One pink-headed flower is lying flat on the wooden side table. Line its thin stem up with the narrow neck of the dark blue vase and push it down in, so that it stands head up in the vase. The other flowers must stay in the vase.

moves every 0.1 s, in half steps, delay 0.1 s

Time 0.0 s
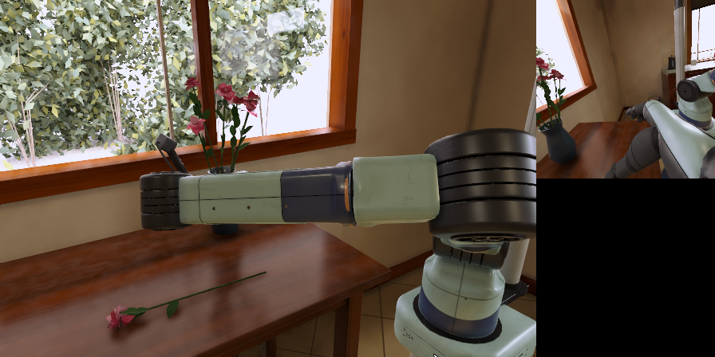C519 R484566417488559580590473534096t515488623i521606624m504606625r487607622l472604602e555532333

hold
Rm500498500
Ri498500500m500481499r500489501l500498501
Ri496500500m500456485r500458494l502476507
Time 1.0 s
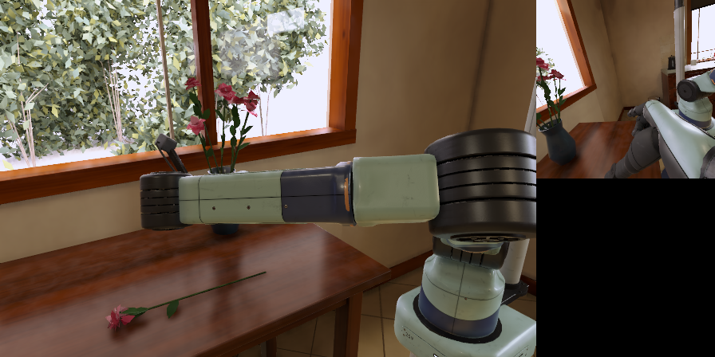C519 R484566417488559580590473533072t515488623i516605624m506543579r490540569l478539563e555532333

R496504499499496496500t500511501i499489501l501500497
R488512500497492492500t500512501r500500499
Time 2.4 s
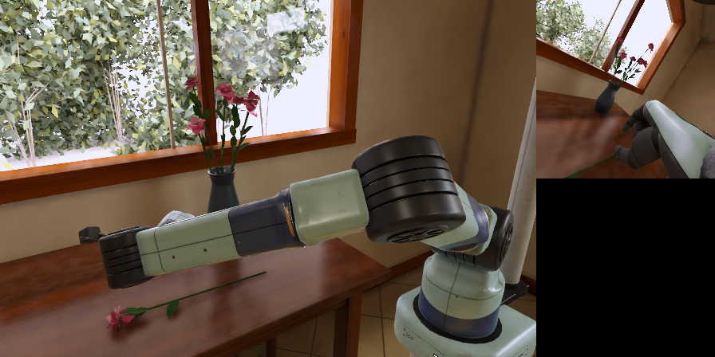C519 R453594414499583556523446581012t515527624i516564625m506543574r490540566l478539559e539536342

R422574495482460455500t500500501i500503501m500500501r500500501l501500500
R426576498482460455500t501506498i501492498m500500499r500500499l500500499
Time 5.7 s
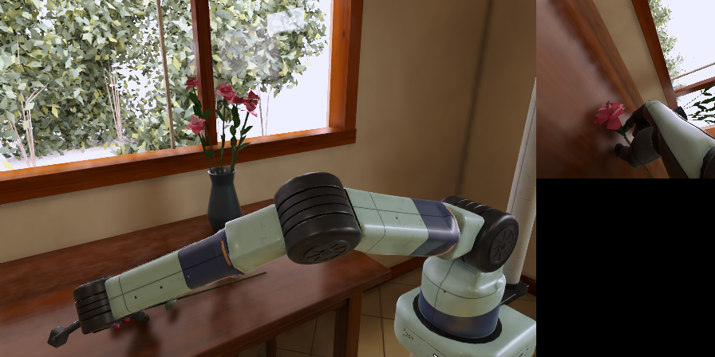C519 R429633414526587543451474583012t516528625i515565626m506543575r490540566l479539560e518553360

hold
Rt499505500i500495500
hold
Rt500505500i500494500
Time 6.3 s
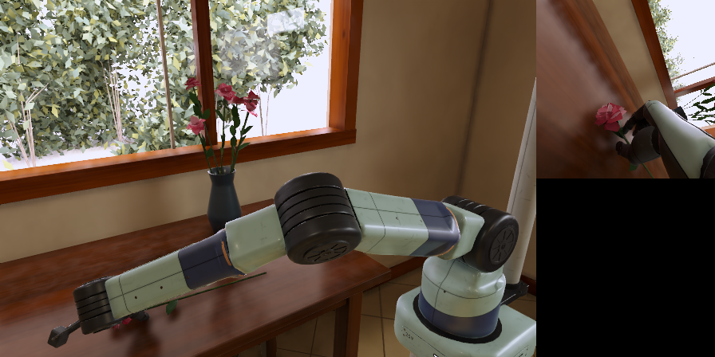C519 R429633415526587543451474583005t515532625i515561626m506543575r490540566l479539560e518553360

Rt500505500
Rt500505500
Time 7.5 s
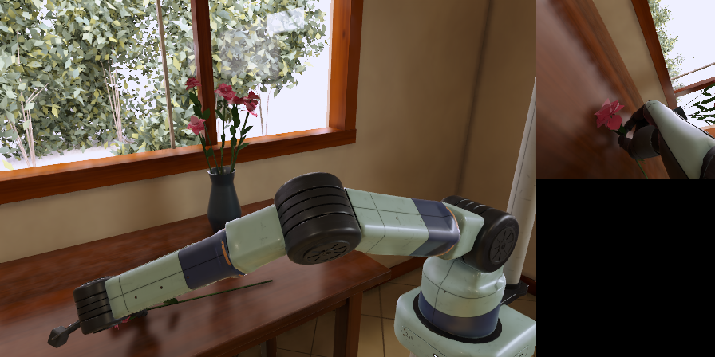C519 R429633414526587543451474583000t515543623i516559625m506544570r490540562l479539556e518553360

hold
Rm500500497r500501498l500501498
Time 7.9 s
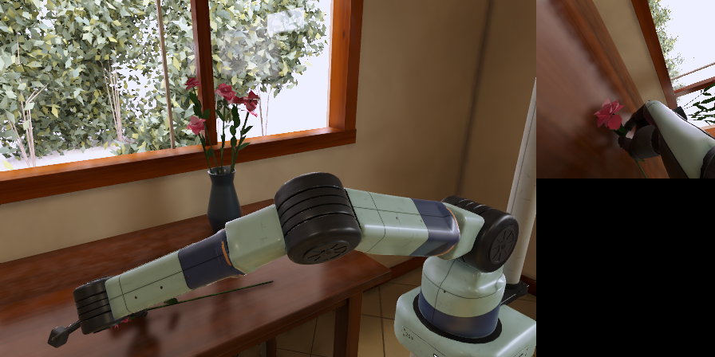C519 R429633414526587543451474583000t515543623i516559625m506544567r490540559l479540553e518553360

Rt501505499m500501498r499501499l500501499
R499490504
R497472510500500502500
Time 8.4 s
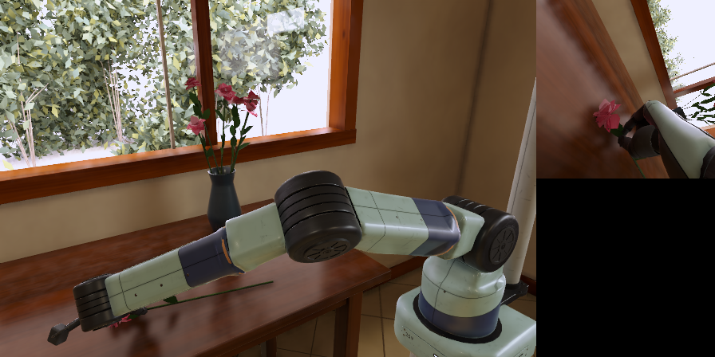C519 R429631415526587543451474583000t516543624i516556625m506545564r490541558l478541552e518551361

R492404527500502512500m500499502r500500501l501499501
R494390531500502516500m500499503r500500502l501499502
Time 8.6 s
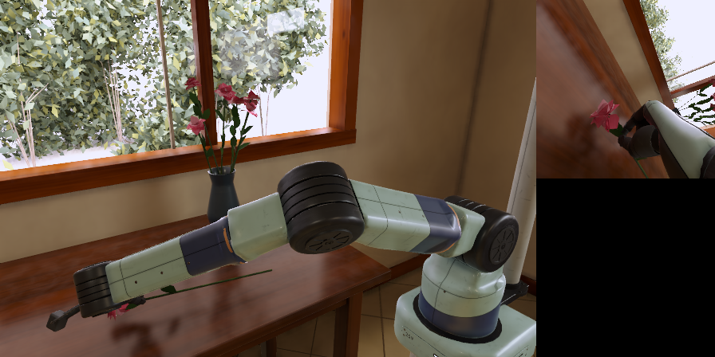C519 R428625417524587543452472583000t516544623i516557625m506545564r490542557l478541552e519548361

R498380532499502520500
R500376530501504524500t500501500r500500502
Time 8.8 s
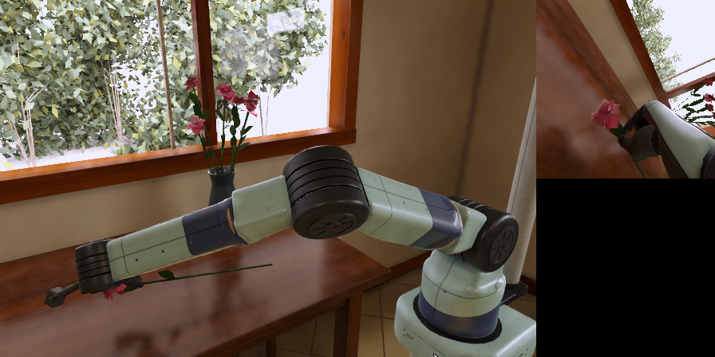C519 R427615420520588543454470583000t515544623i516557625m507544566r490542558l479541553e521542362

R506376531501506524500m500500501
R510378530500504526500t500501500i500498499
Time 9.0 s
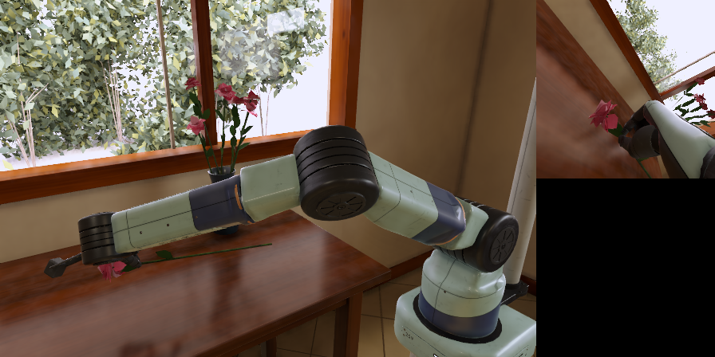C519 R427603423514590542457467584000t515544623i516557625m507544567r490542559l479540554e524536363

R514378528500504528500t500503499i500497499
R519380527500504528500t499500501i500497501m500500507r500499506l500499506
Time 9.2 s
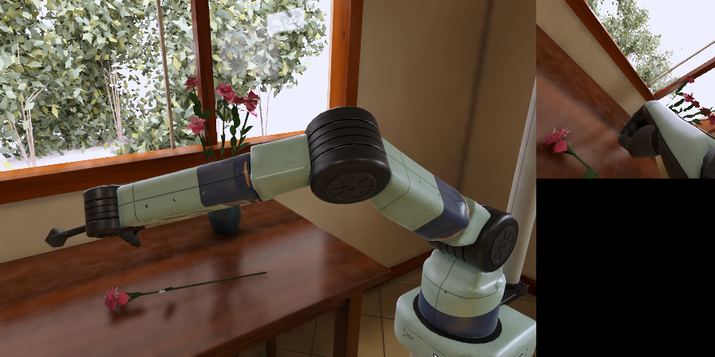C519 R427592426507591542461464585000t515544623i516557625m507544567r490541560l479540554e528530363

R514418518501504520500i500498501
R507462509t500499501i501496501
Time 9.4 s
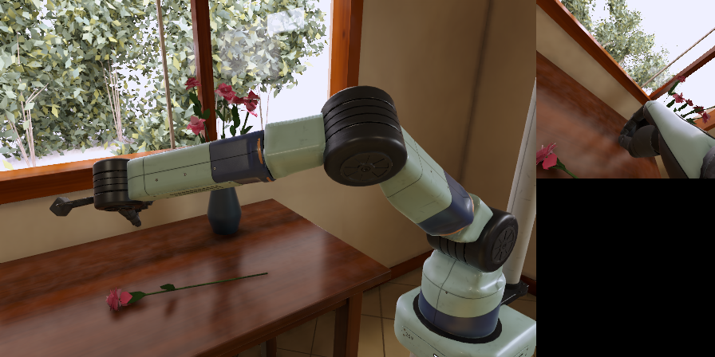C519 R429581428499591542466460585000t515544624i516556625m507544569r490541561l479540555e533524363

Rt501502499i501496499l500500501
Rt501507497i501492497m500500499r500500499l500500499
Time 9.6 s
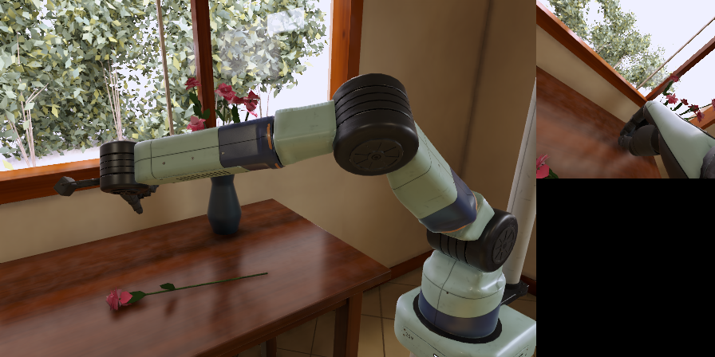C519 R429576429495591542468459585000t515542625i516556626m507544574r490540566l479539560e535521363

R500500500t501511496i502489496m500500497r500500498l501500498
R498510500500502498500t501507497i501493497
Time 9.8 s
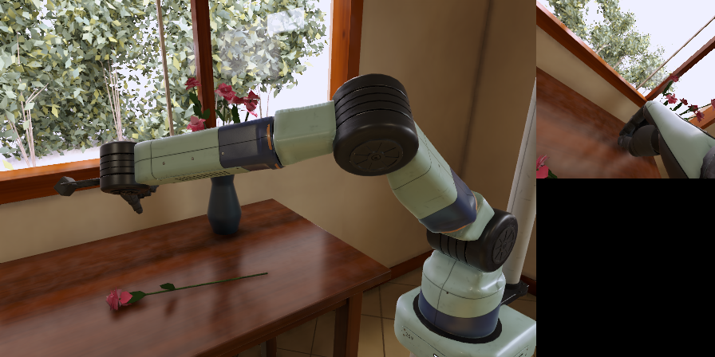C519 R429576429495591542468459585000t515542624i517554626m507544574r490540566l478539560e535521363

R496524497499502494500t500496500i500502499m500499500
R493546495498504488500t500487501i498510500m500500502r500500501l500500501
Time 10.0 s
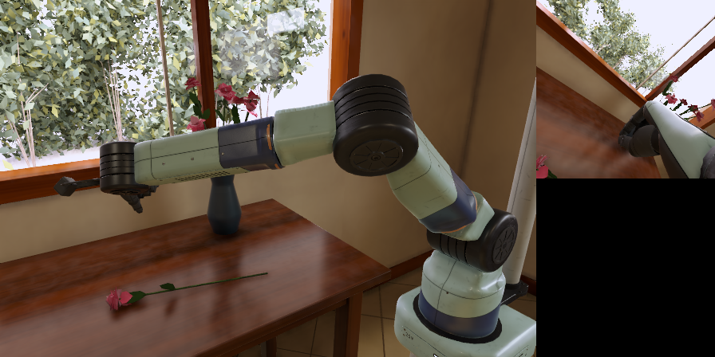C519 R429576430495591542468459585000t515543624i517554626m507544572r490540565l479539559e535522363

R491562493498506484500t500485500i499512500m500500503r500500502
R487584488497510477500
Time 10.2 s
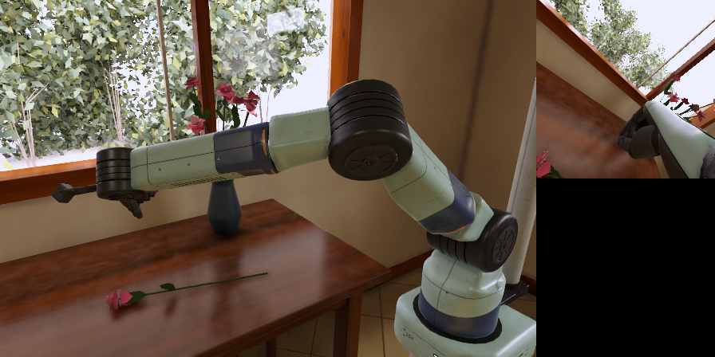C519 R429579429498591542468460586000t515541624i517554625m507543572r490540564l479539558e533524363

R486598484497512475500t500494500l500500501
R486608486498512473500i499502500
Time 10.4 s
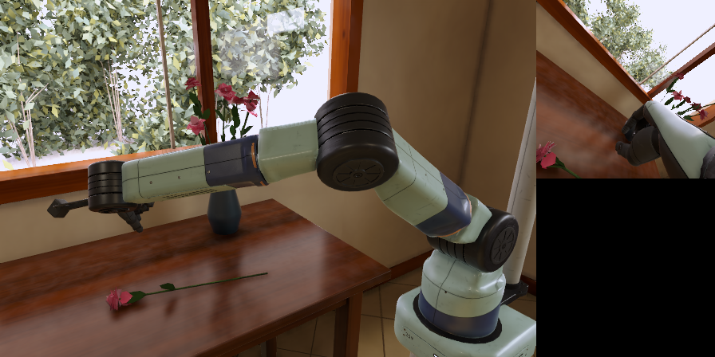C519 R428587428506591541468463587009t515530624i516564625m507544574r490540566l479539559e528529364

R486612486498510473500
R485610492497510475500
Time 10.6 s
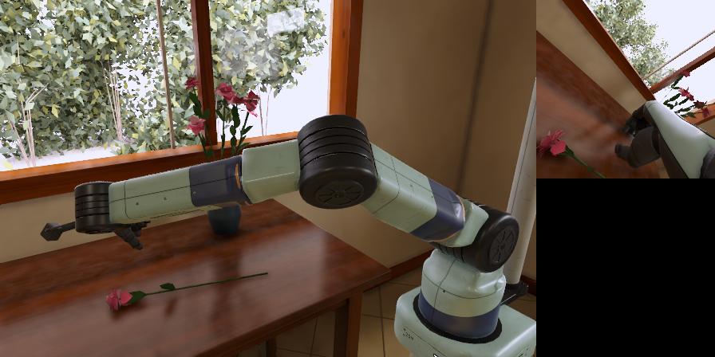C519 R427597426515590540468466589012t515528624i516566625m507544575r490540566l479539560e523536366

R486602498497508479500
R487590504496506483500
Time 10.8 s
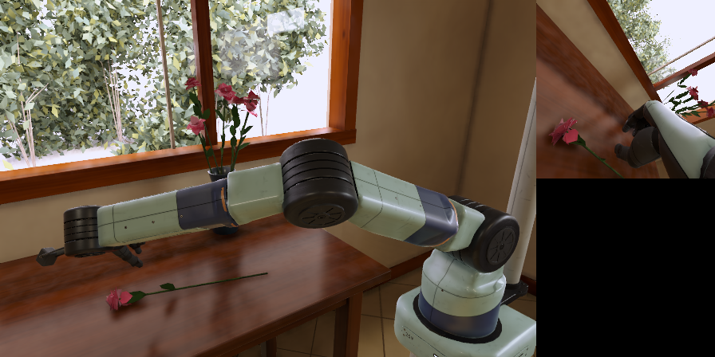C519 R426607425524589539468469590012t515527625i515566625m507544575r490540566l479539560e517545368

R489578509498506488500
R491562509497504492500
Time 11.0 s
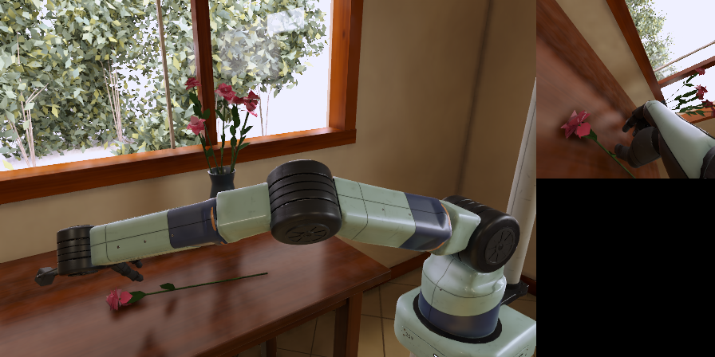C519 R425616426530588538469472591012t515527625i515566625m507544575r490540566l479539560e513552371

R495546509499502494500
R497526506
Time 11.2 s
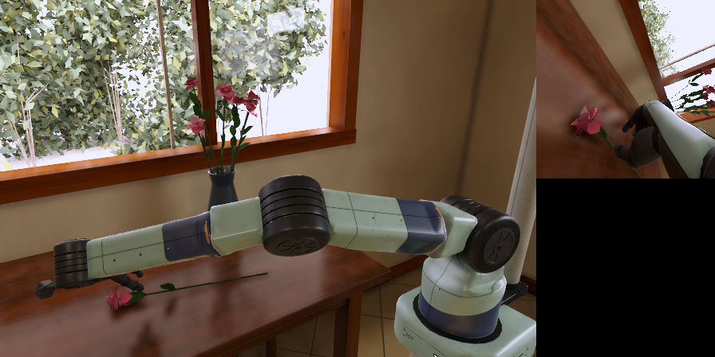C519 R424622426534587537469473591012t515527625i515566625m507544575r490540566l479539560e510559373

R498514502
hold
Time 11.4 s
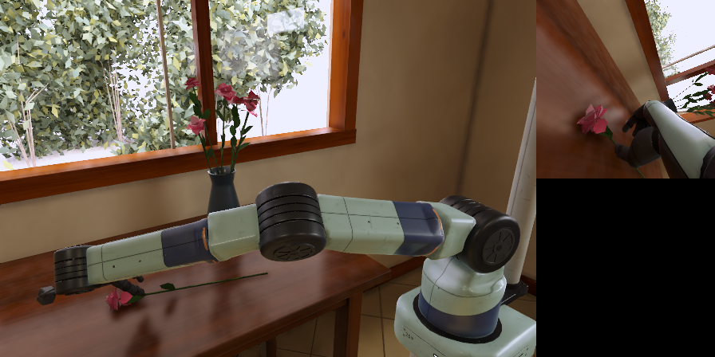C519 R424625427535586536469474592012t515527625i515566625m507544575r490540566l479539560e509561375

hold
hold
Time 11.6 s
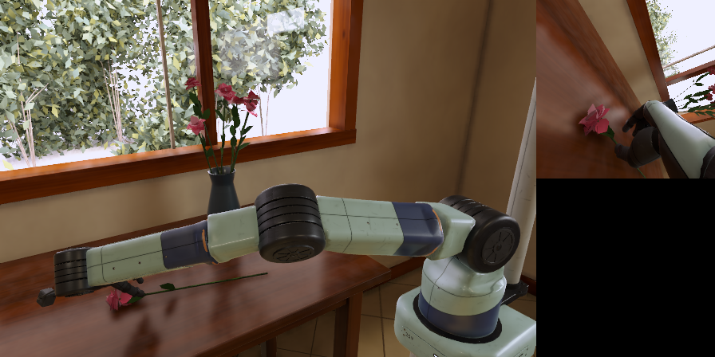C519 R424626427535586536469474592012t515527625i515566625m507544575r490540566l479539560e509561375

R500502502
R500506502500502500500
R499510504
R499512504
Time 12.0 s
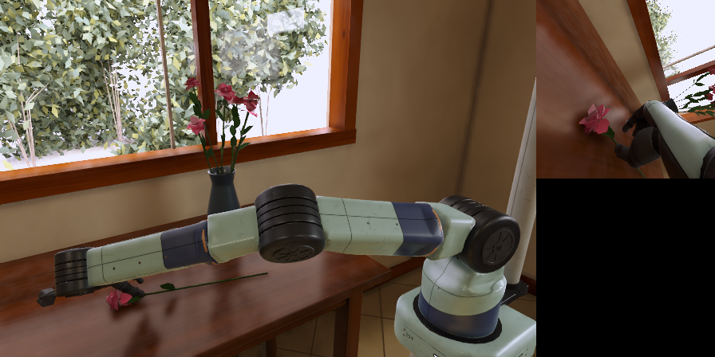C519 R424626427535586536469474592012t515527625i515566625m507544575r490540566l479539560e509562375

R499512504
R499512504
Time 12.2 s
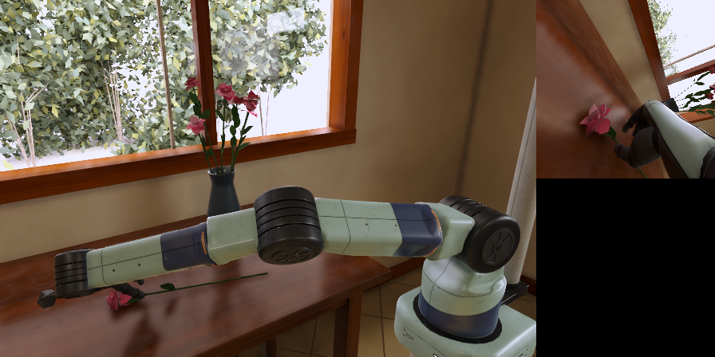C519 R424627428535586536470474592012t515527625i515566625m507544575r490540566l479539560e509563376

R497512504500502500500
R497512504
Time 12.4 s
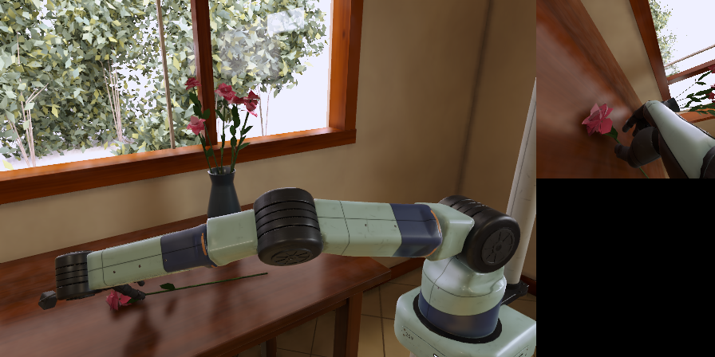C519 R424628428535586536470474592012t515527625i515566625m507544575r490540566l479539560e508563376

R497514504
R499514504
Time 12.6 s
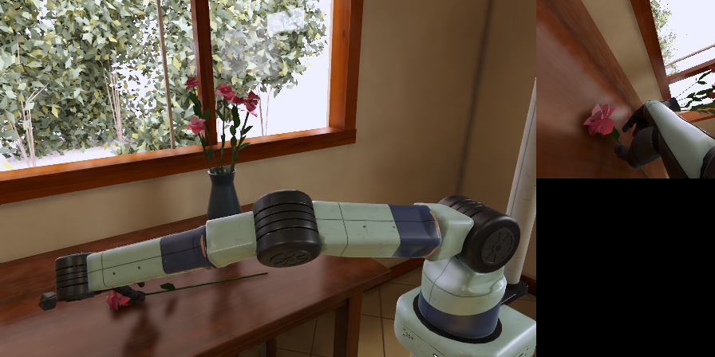C519 R424629428536586536471474592012t515527625i515566625m507544575r490540566l479539560e508565377

R499514504
R500512502
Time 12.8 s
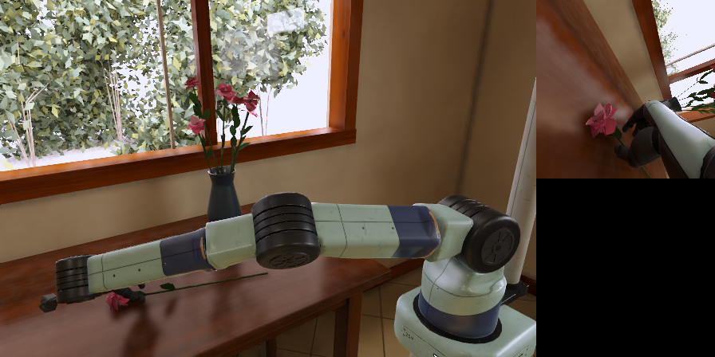C519 R424630429536586536471474592012t515527625i515566625m507544575r490540566l479539560e508566377

R498512502
R497512504
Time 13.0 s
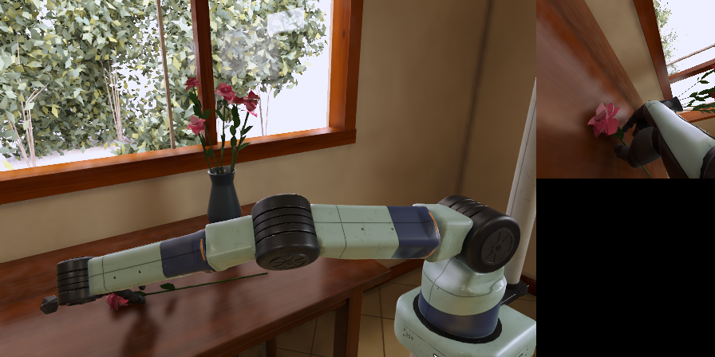C519 R424632429536586536471474592012t515527625i515566625m507544575r490540566l479539560e507567377

R497514504
R499514504
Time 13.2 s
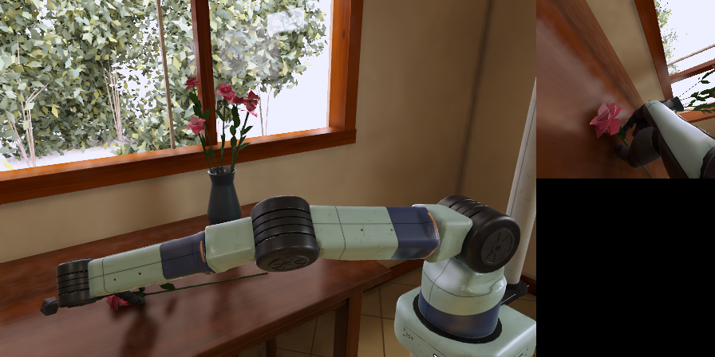C519 R423633429536586536471474592012t515527625i515566625m507544575r490540566l479539560e507568378

R502498500
hold
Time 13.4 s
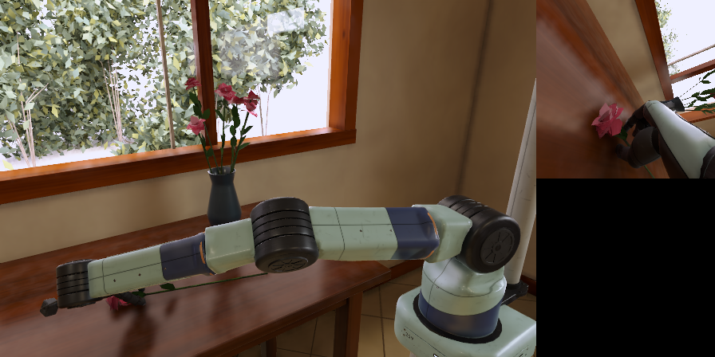C519 R423633429536586536471474592012t513528624i515566625m507544575r490540566l479539560e507568378

Rt503499500
Rt501500500
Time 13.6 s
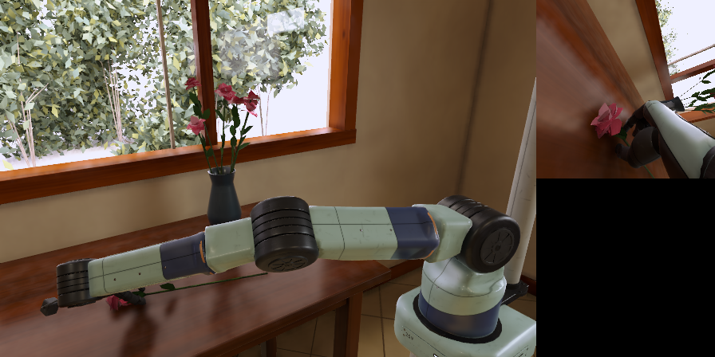C519 R423633429536586535471474592012t515528624i515566625m507544575r490540566l479539560e507567378

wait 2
Rt499505500i500496500
hold
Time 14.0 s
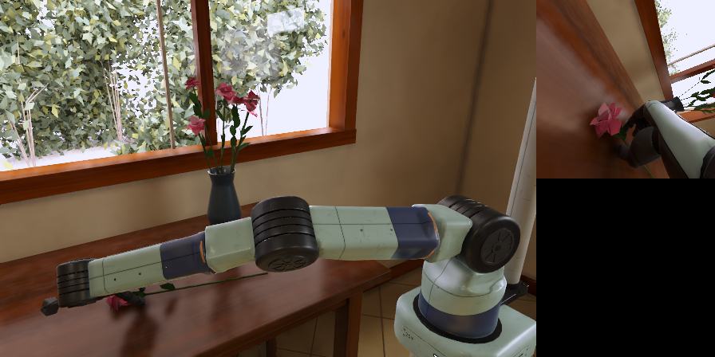C519 R423633429536586536471474592012t516528624i515566625m507544575r490540566l479539560e507567378

Rt500505500i501495500
Rt500505500i500495500
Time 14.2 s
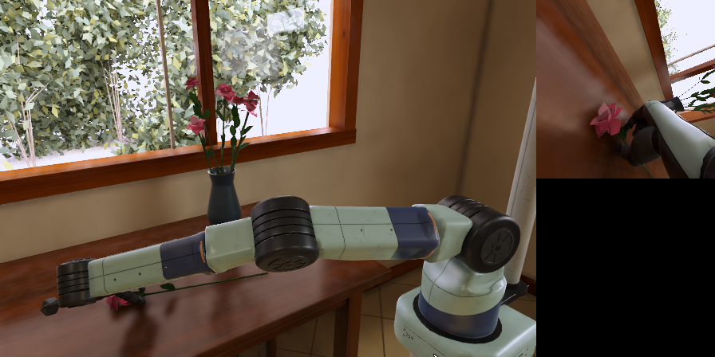C519 R423633429536586536471474592009t515530624i515564625m507544575r490540566l479539560e507567378

Rt500504500i500495500
Rt500504500i500495500
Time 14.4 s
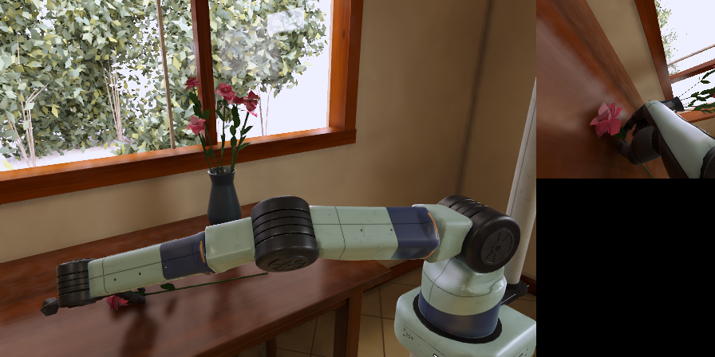C519 R423633429536586536471474592005t515533624i515561625m507544575r490540566l479539560e507567378

Rt500505500i501495500
Ri501495500
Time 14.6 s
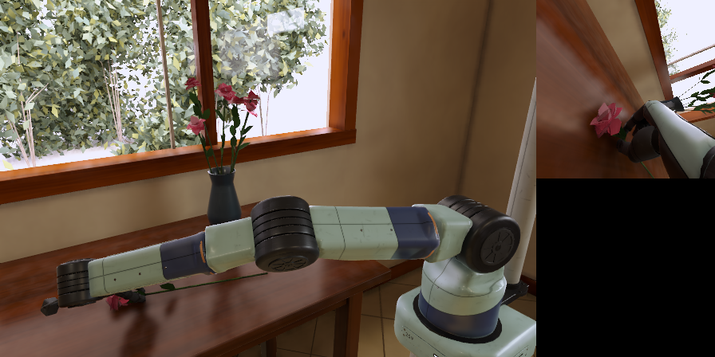C519 R423633429536586536471474592000t515536624i516558626m507544575r490540566l479539560e507567378

Rt500502500i500498500
Rt501504498i501495498m500500499r500500499l500500499
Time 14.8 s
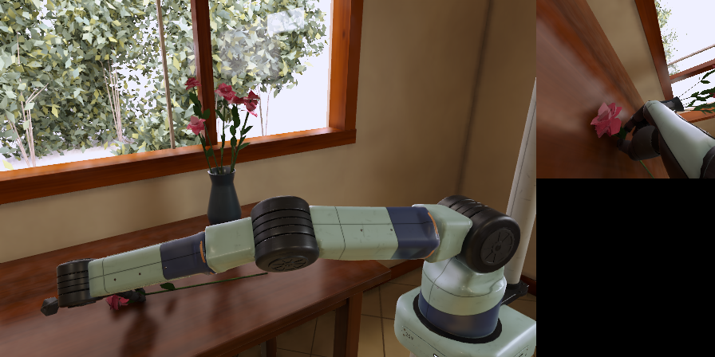C519 R423633429536586536471474592000t515537625i516557626m507544575r490540566l479539560e507567378

Rt501509496i501491496m500500497r500500497l500500497
Rt501510496i502490496l501500497
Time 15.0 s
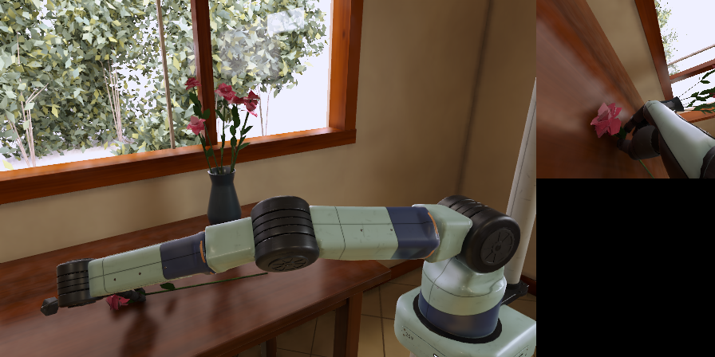C519 R423633429536586536471474592000t515537625i516556626m507544574r490540566l479539560e507567378

Rt501510497m500500497r500500497
Rm500500497r500500497l501501497
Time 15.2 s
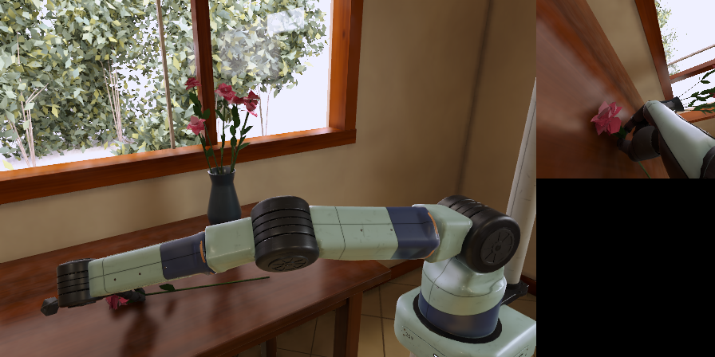C519 R423633429536586536471474592000t515538624i516555625m507544572r490540564l479539557e507567378

Rm500500497
Rm500500497r500500497
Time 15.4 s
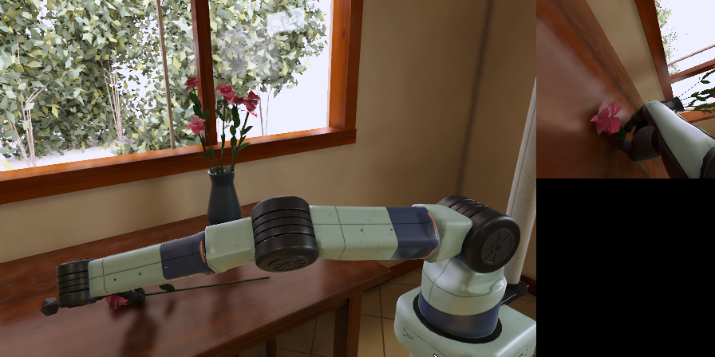C519 R423633429536586536471474592000t515538624i517555625m507544570r490540562l479540556e507567378

Rm500500497r500500497l500500498
hold
R500492502m500500497r500501497l500500498
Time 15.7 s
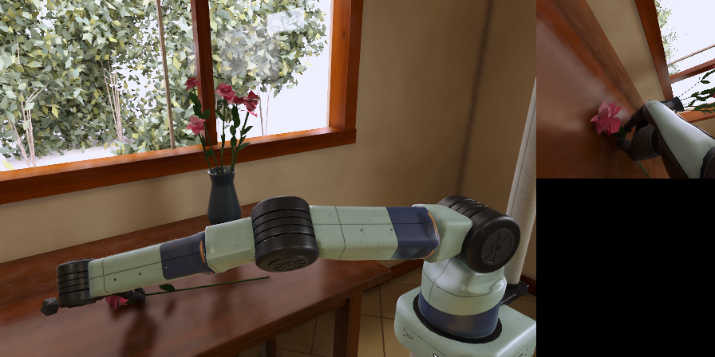C519 R423633429536586536471474592000t515538624i517555625m507544568r490540560l479540554e507567378

R497474508500500502500
R494450515501500506500m500500497l500501498
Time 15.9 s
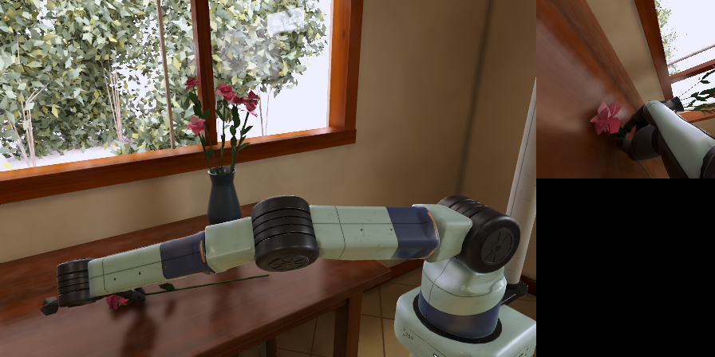C519 R423632429536586536471474592000t515538624i517555625m507544566r490541558l479540553e507567378

R493426523501500510500
R495406525500502512500m500501498r499501499
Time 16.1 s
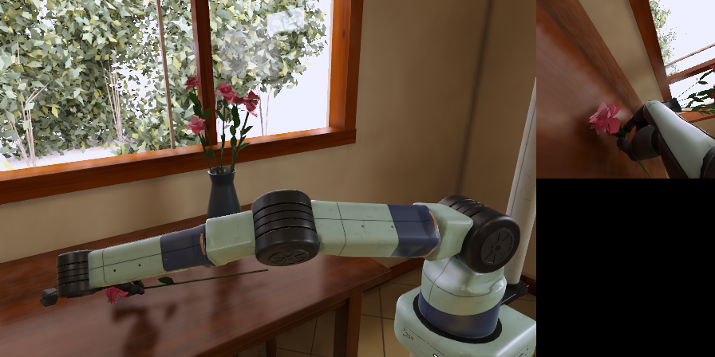C519 R422627431534587536471473592000t515538624i517555625m507544564r490541557l479541552e508565378

R496390528502502514500
R498380528504502519500
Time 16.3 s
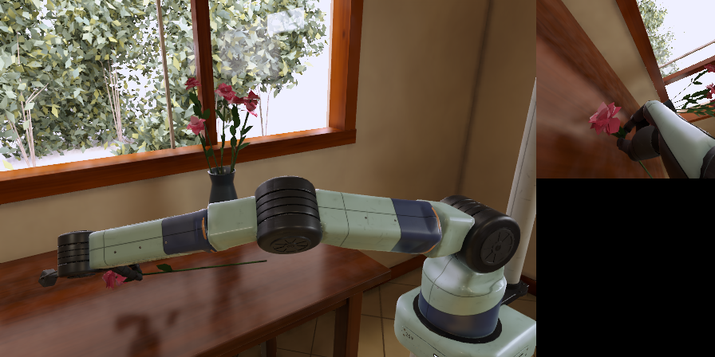C519 R422618433530588536473472592000t515538624i517555625m507545563r490542557l478541551e509559378

R502376527503502523500
R509376525503502525500
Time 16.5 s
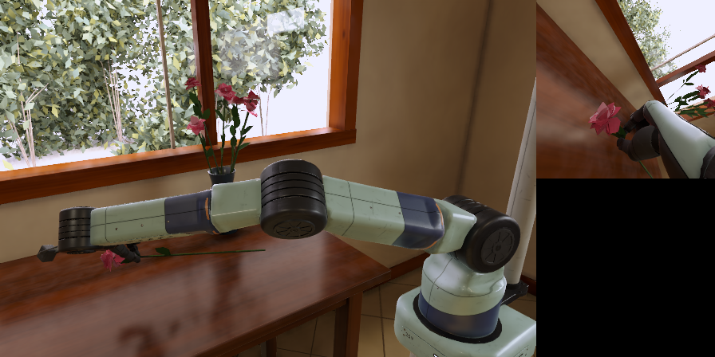C519 R421607436525590536475470592000t515538624i517555625m507545563r490542556l478541551e511553378

R513376524505502525500
R519378523504502527500
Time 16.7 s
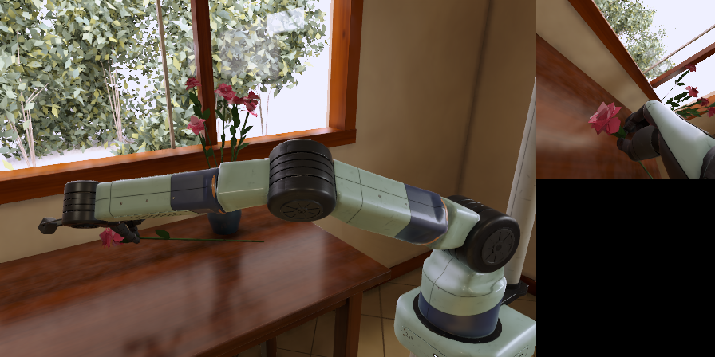C519 R422596438518591537478467592000t515538624i517555625m507545563r490542556l478541551e514545377

R523378523504502529500
R528378520504502531500
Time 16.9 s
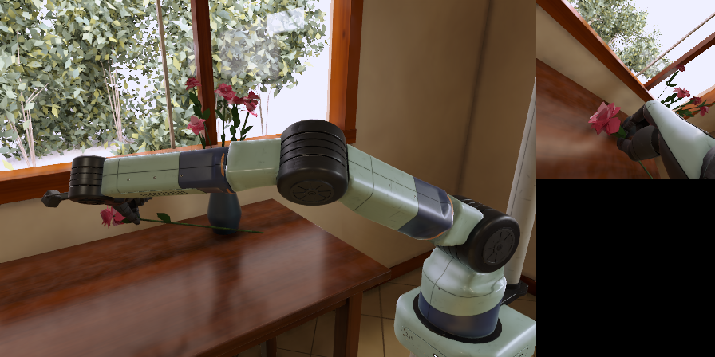C519 R423584441510592538482464592000t515538624i517555625m507545563r490542556l478541551e518537376

R532380520504504531500
R538382519504504531500
